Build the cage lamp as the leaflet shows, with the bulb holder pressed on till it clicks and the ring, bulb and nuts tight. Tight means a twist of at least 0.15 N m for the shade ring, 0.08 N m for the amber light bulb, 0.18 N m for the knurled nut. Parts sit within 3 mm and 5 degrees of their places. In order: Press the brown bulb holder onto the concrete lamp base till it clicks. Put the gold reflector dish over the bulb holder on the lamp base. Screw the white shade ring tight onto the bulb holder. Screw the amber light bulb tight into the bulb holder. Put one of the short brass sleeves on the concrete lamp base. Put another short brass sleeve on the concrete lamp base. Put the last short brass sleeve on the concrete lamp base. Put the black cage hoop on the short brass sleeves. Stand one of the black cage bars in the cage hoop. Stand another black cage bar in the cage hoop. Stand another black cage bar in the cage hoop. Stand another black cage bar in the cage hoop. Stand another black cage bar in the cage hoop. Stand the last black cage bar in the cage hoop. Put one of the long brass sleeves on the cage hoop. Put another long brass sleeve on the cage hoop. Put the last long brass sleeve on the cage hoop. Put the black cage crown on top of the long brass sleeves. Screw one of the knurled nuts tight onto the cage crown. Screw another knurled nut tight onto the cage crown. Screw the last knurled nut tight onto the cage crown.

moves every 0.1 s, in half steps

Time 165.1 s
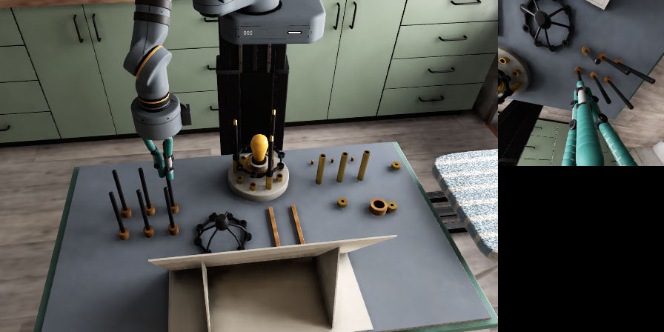C544 R449682433500600500465500406008e458565472

R500470500
R500450500
R500436500
R500444500
R500462500
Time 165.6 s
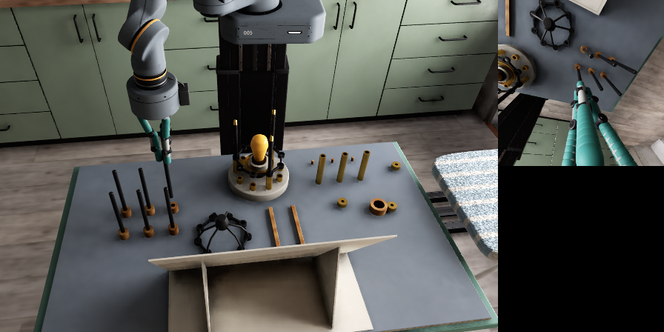C544 R449669433500600499465499406008e460558478

R500484500
R498496500
hold
R500500500
R502500502
R512494506
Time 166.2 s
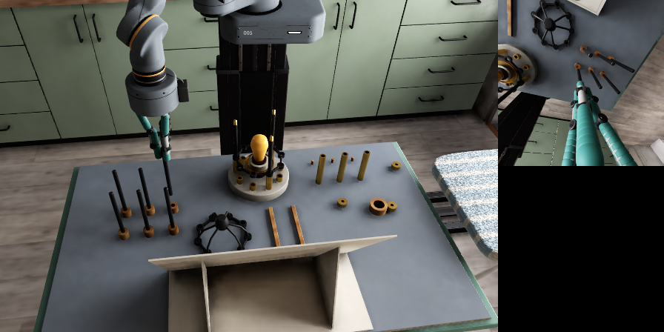C544 R449667433500600500465500406008e460557479

R525486511
R546474520
R566462530
R580454535
R587452538e542460548
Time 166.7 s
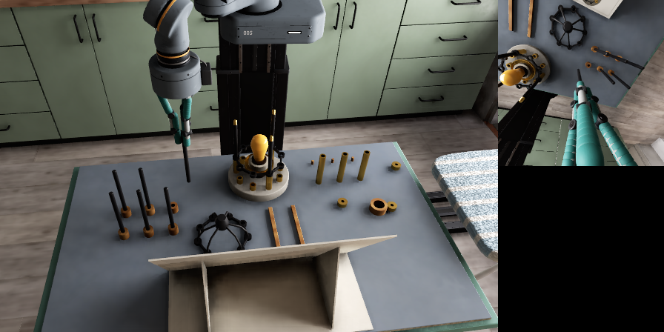C544 R463659440499600499465499406008e469548486

R587452539
R586450542
R589450539
R591450539
R591452539
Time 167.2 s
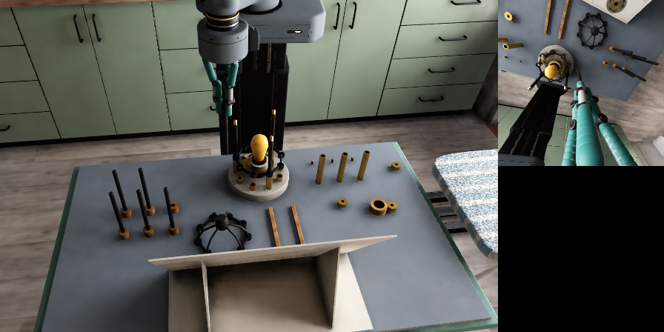C544 R484647450499600499465499406008e480539500

R589452539
R589452539
R589456541
R589476539
R584502536
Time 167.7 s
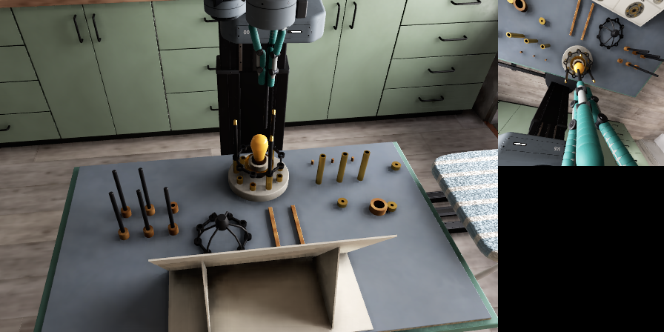C544 R510635462500600499465499406008e488535510

R562544527
R539580516
R516592509
R505588503
R498564500
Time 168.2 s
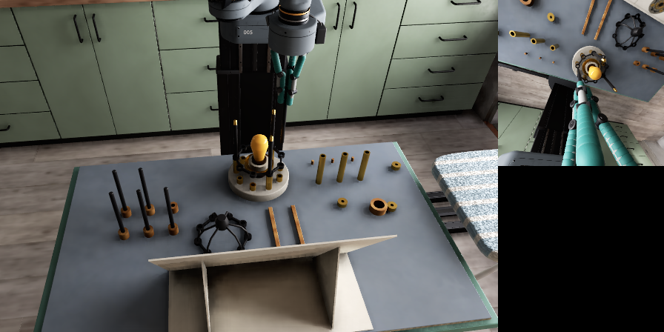C544 R520654466499600500465500406008e498538501

R498538500
R498518500
hold
hold
hold
hold
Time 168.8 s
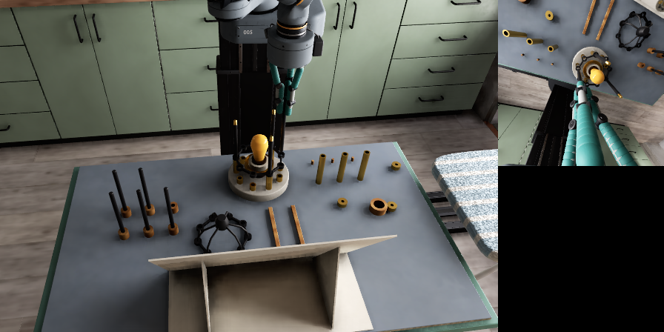C544 R520659466500600500465500406008e499539498

R500508500
R500516500
R500522500
R500524500
R500528500
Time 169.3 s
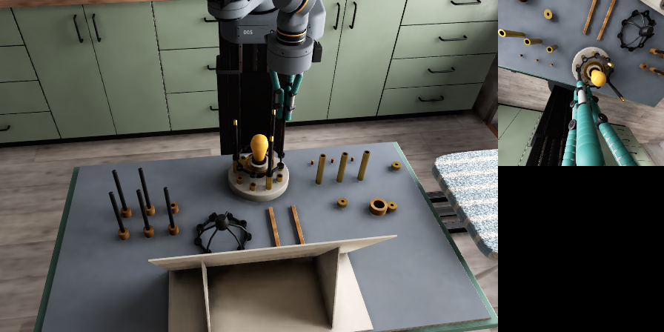C544 R520663466500600500465500406008e501541495

R500528500
R500530500
R500530500
R500528500
R500526500
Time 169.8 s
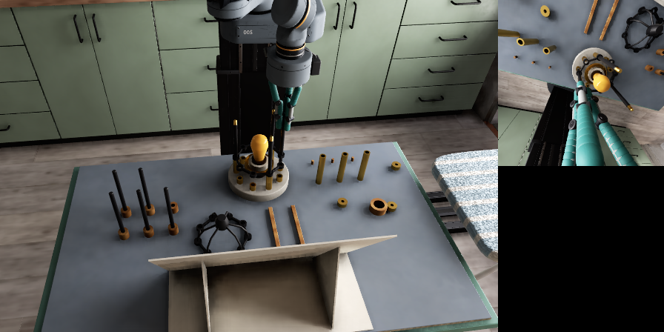C544 R520672466500600500465500406008e505545489

R500526500
R500522500
R500512500
hold
hold
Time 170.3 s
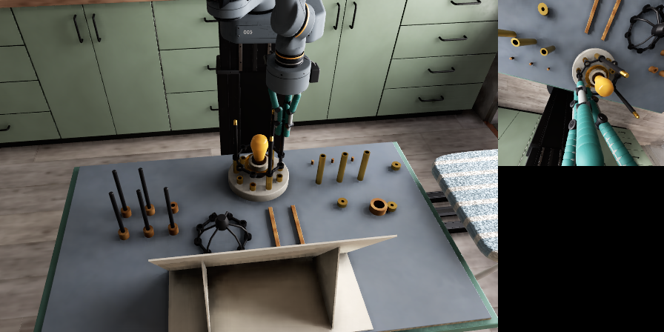C544 R520676466500600500465500406008e507548486

R500502500500500500510
hold
hold
hold
hold
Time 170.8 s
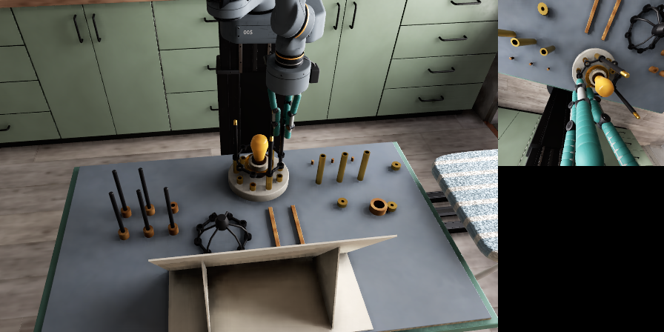C544 R520676466500600500465500406019e507548486

hold
hold
R500486500
R500468500
R498442500
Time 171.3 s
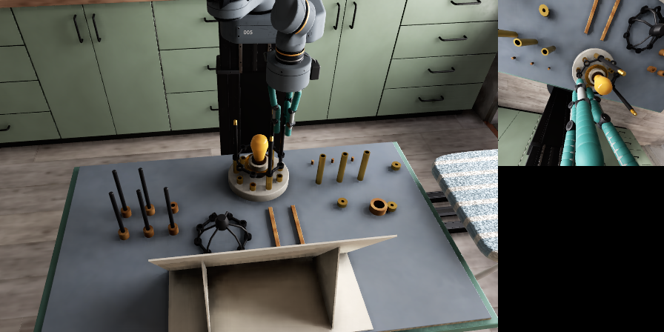C544 R520674466500600500465500406018e505546488

R495422497
R478420485500500500500
R458430471500500500505
R434462454
R417492441
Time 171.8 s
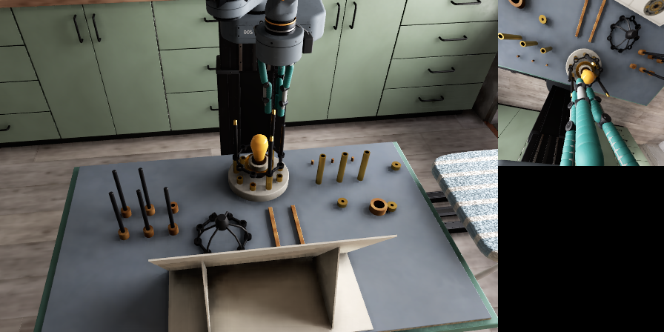C544 R511655460501600499465499406023e493539498

R411510436
R411512434
R411512436
R412514438
R409514437
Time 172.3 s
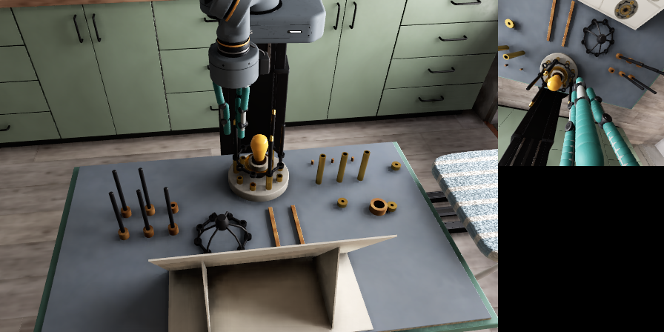C544 R490657445501600500465500406023e482545487

R409514437
R411514436
R414512438
R411512436
R414516438
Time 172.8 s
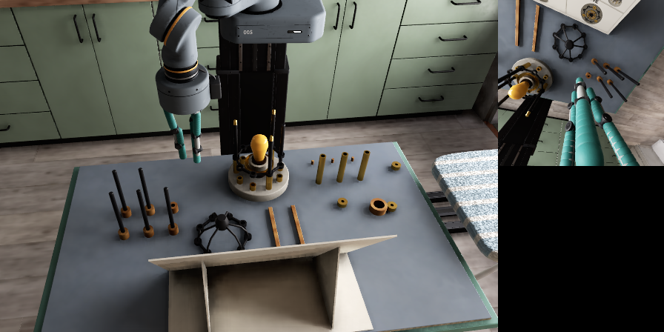C544 R464661425501600500465500406024e470556474

R426530447
R444542460
R469542474
R490532490
R502518498
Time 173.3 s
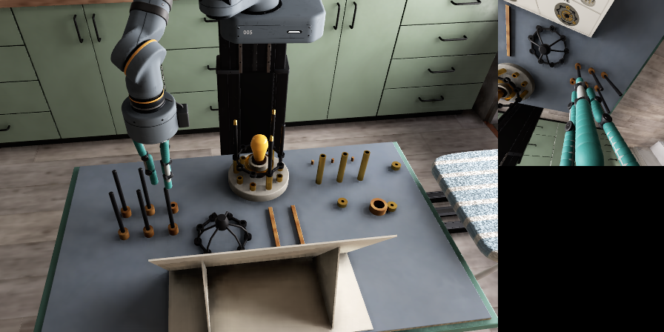C544 R451671416500600500465500406024e462568466

hold
hold
hold
hold
R502508500
R502520500
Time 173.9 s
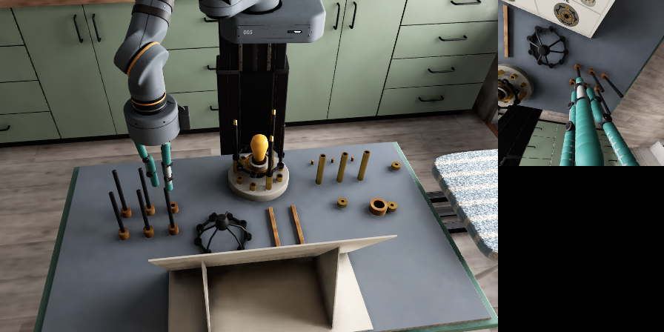C544 R451672416500600499465499406024e463568466

R502538500
R500548498
R500542498
R500526500
R500512500
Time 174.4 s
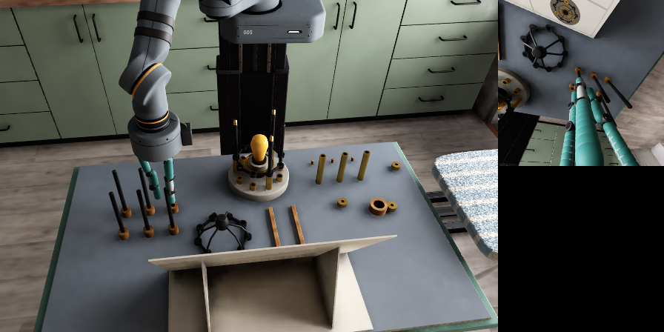C544 R451682416500600499465499406024e462573463

hold
hold
R500500500500500500483
hold
hold
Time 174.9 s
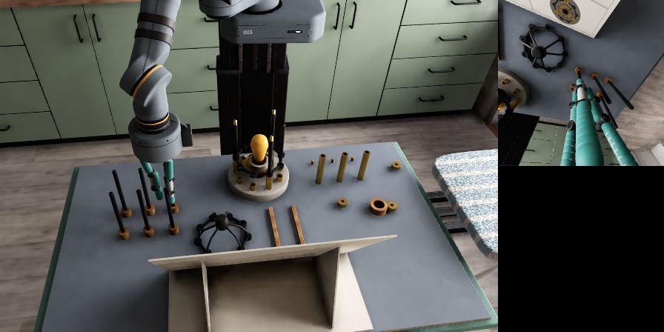C544 R451682416500600499465499406014e462574463

hold
hold
hold
R500498500500500500497
hold
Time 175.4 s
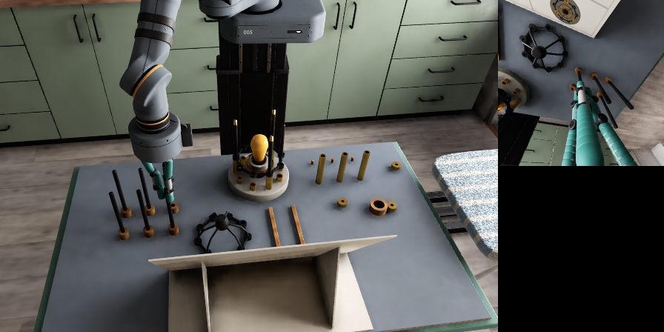C544 R451682416500600499465499406008e462574463

hold
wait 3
R500488500
R500472500
R500450500
R500434500
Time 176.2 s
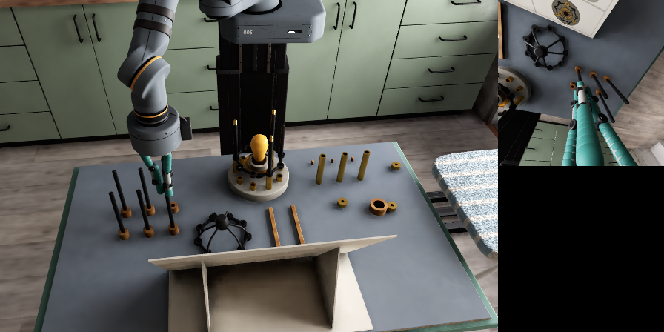C544 R451676416500600499465499406008e463570465

R500442500
R500462500
R500484500
hold
hold
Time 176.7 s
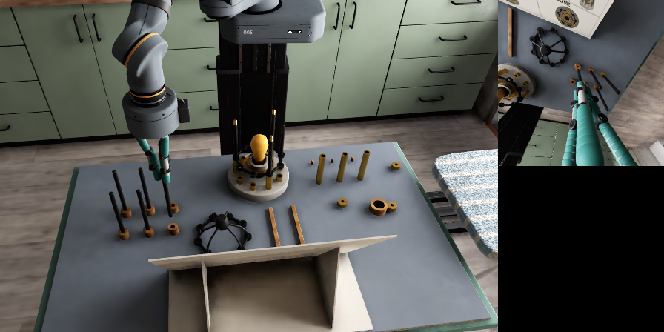C544 R451667416500600499465499406008e463566467

R500488500
R500470500
R503444503
R508422508
R519412522
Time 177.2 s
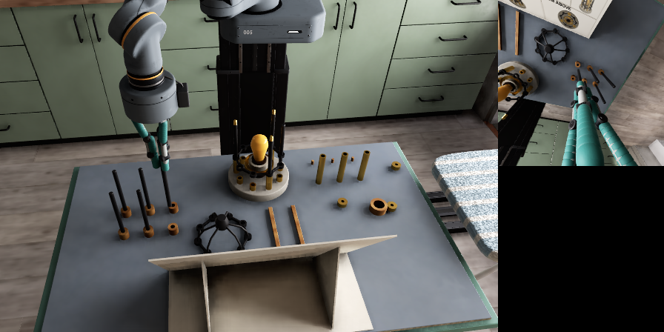C544 R452658416500600499465499406008e465560471

R531412538
R547426553e522444561
R558442565
R562456574
R567466579
